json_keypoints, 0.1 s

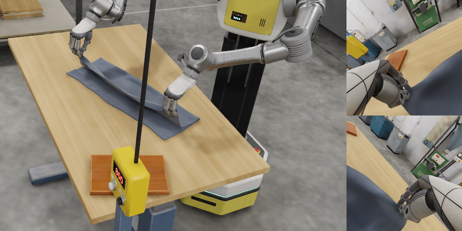R 429 -654 102, 8 -4 -100, 92 -39 9, 0, tips 19 50 131, 26 63 136, 5 59 135, -11 54 131. L 645 -169 103, 2 -1 -100, -92 39 -2, 0, tips 18 -48 132, 25 -62 137, 6 -59 135, -11 -53 131. Camera 2057 150 1143, -79 -17 -59, -30 95 13
{"right": {"points": [418.9, -649.5, 221.5, 419.9, -650.0, 101.1, 438.2, -657.8, 103.0], "thumb": [18.8, 50.4, 131.2], "index": [25.7, 63.2, 136.2], "middle": [4.9, 59.4, 134.7], "ring": [-11.1, 54.3, 131.1]}, "left": {"points": [642.5, -168.4, 222.7, 635.4, -165.3, 102.5, 653.8, -173.1, 102.9], "thumb": [18.2, -47.6, 132.2], "index": [25.1, -62.2, 136.5], "middle": [6.3, -59.2, 135.0], "ring": [-11.1, -53.2, 131.3]}}

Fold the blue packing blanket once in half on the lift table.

{"right": {"points": [391.1, -638.1, 250.2, 391.4, -638.4, 129.8, 409.8, -646.2, 131.5], "thumb": [22.8, 83.0, 110.7], "index": [20.3, 35.9, 122.9], "middle": [5.3, 46.5, 128.2], "ring": [-11.1, 54.2, 131.1]}, "left": {"points": [614.9, -155.4, 251.8, 607.2, -151.7, 131.7, 625.5, -159.6, 131.9], "thumb": [23.2, -84.1, 109.9], "index": [20.1, -32.9, 122.1], "middle": [5.7, -45.9, 128.6], "ring": [-11.1, -53.6, 131.3]}}
